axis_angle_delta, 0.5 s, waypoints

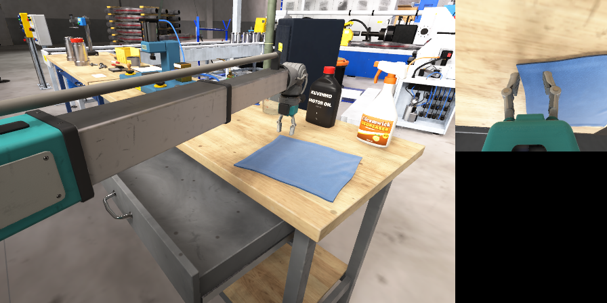R 310 -1004 931, 0 -1 -100, -98 -22 0, 36. Camera -212 -296 1277, 68 -58 -45, -64 -77 2

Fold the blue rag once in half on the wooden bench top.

position: 0.0 0.0 -1.7
